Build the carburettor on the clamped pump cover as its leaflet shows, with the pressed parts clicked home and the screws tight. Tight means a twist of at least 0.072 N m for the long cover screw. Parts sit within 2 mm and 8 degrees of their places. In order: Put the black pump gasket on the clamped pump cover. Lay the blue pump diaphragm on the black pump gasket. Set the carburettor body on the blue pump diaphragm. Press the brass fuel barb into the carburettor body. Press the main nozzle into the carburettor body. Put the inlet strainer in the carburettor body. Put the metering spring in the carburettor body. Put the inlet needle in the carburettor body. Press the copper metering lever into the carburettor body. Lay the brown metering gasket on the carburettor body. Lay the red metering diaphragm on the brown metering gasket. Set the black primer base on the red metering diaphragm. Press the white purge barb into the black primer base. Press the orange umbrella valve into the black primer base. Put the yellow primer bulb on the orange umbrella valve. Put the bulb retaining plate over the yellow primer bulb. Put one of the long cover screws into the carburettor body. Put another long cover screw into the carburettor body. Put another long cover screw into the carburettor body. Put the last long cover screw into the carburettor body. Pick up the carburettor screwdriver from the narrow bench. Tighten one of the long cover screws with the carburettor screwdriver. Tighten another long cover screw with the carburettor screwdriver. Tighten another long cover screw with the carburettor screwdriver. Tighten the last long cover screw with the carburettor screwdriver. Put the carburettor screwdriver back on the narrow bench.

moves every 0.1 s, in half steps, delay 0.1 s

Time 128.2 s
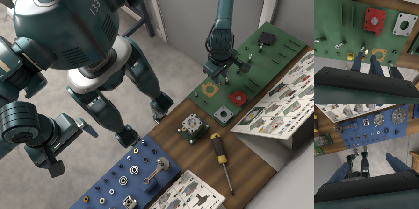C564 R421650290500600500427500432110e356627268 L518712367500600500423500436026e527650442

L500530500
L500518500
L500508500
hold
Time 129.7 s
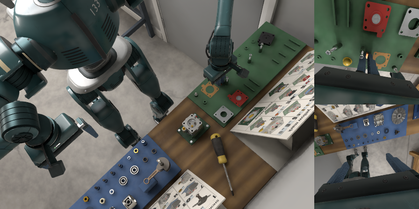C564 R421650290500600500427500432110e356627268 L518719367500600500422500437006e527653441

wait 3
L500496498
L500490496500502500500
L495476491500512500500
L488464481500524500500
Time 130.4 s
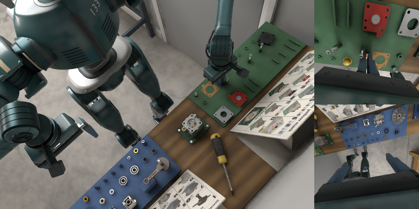C564 R421650290500600500427500432110e356627268 L518718367500600500421500438005e527652440

L477460460500542500500
L469464443500560500500
L462470434500570500500
L458474435500570500500
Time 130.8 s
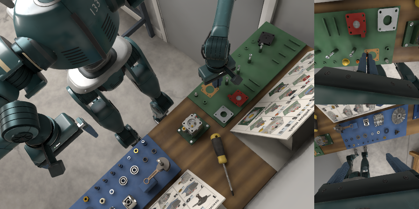C564 R421650290500600500427500432110e356627268 L513710358500600500405500469005e529652429

L456474433500570500500
L451474431500570500500
L451474431500572500500
L453476431498572500500
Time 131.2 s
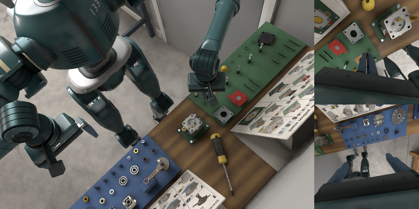C564 R421650290500600500427500432110e356627268 L505705345500600500401500513005e529652416

L453478431498570500500
L456484435500566500500
L465498446500552500500
L477514462500536500500
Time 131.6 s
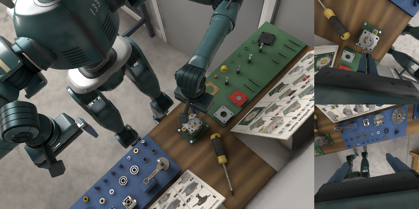C564 R421650290500600500427500432110e356627268 L494700329500600500423500564005e525650396

L489518479498518500500
L495512493
L498506498
L500502500500500500500
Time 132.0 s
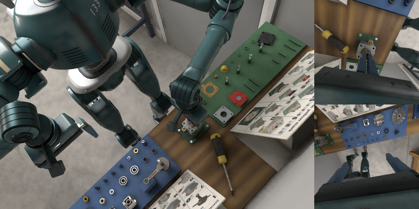C564 R421650290500600500427500432110e356627268 L492703326500600499431501572005e524651394

hold
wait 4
L498500500
L496502500
L496506499
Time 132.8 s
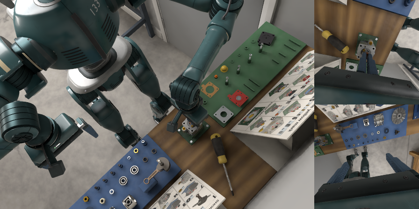C564 R421650290500600500427500432110e356627268 L491703326500600499431501572005e523652394

L496510499
L496512499
L498510500
hold
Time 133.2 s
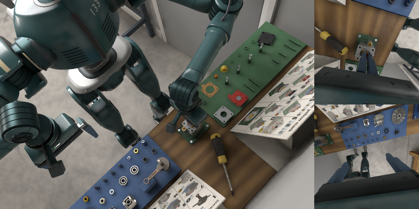C564 R421650290500600500427500432110e356627268 L491705325500600499431500572005e523653393

L500502500
hold
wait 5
L500500500500500500514
L500500500500500500506
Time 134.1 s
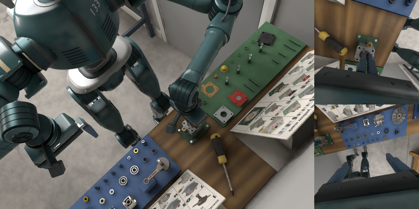C564 R421650290500600500427500432110e356627268 L491706325500600499431501572005e523653393

hold
hold
L500498500
L500494500
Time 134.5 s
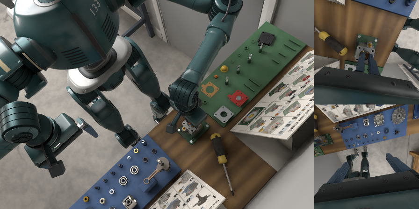C564 R421650290500600500427500432110e356627268 L491706325500600499431501572011e523653393

L502492498
L505494493
L507498491
hold
